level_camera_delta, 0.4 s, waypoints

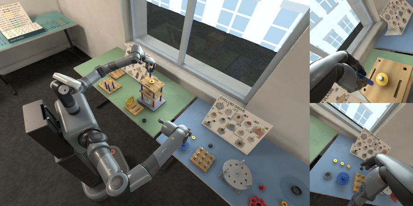R 177 902 473, 0 100 0, 85 0 52, 96, tips 17 -13 122, 29 106 123, 6 107 125, -18 107 121. L -11 847 1030, 0 100 1, -95 0 -32, 7, tips 17 -34 123, 24 -56 125, 6 -58 124, -14 -43 56. Base. Camera 1207, 2 78 63, 100 -3 0

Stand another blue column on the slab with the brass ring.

R500500500500500500500 L585497467500500498493t502487496i499507497m500506497r500500500 B500500500
